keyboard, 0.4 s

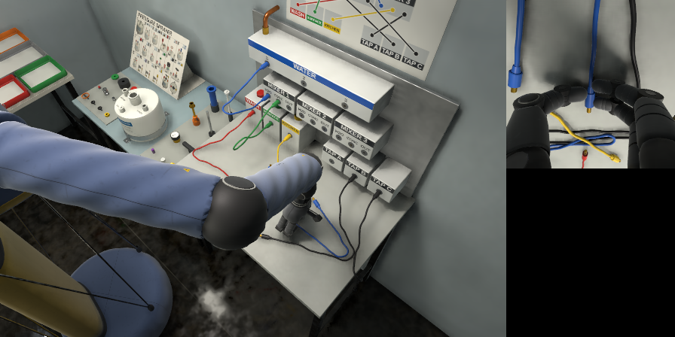R 71 1152 615, -8 99 7, -66 0 -75, 7, tips 0 -17 158, 15 11 159, -15 15 160. Base. Camera 1961, -5 80 60, 100 6 0

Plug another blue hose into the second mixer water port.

> r5 s1 x7
